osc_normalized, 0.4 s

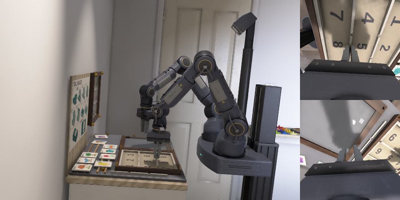R 485 -77 959, 0 -1 -100, -59 81 0, 22. L 420 170 893, 0 0 -100, 100 0 0, 5. Base. Camera 521 1636 1332, -3 -99 -11, -100 2 8

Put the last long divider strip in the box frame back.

[0.000, 0.000, 0.000, 0.000, 0.000, 0.000, 0.59, -0.001, -0.003, -0.059, 0.000, 0.000, 0.000, 0.93, 0.000, 0.000, 0.000]
